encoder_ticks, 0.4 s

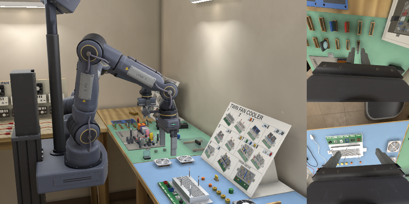R joints -14 6 -35 109 -18 60 -13, 360 -369 161, 0 0 -100, 0 100 0, 110. L joints 39 43 23 68 -37 68 -100, 527 466 63, 0 0 -100, 100 -1 0, 18. Torso joints 471. Base. Camera -68 -1518 605, 30 93 -21, 95 -31 0
1894,2115,1654,3283,1846,2736,1902,110,2487,2536,2312,2818,1628,2823,913,18,471,0,0,2048

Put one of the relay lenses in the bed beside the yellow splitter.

1894,2116,1654,3282,1847,2736,1902,110,2485,2542,2309,2822,1625,2814,918,18,471,0,0,2048
